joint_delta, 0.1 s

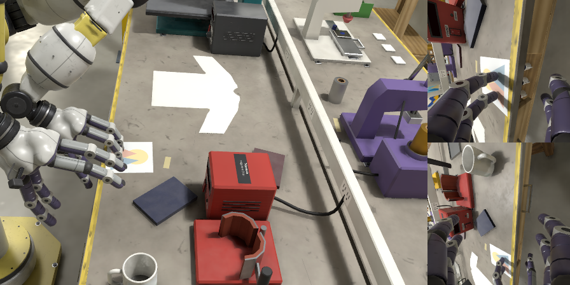R joints 100 33 -90 121 -113 66 58, 684 -2 1000, 51 39 -77, -61 -47 -64, 202, tips 29 -117 235, 29 117 235, -29 117 235, -29 -117 235. L joints 118 11 -125 135 -108 99 -20, 559 244 888, 61 50 -61, -48 -39 -79, 129, tips 29 141 225, 29 -14 235, -29 -13 235, -29 130 229. Torso joints 554. Camera 1296 -502 1842, -35 68 -64, 83 54 12

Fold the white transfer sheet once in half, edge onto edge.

Rt500500500i500500500m500500500r500500500 L499496503500503502503499t500499500i500501499m500501500r500500500
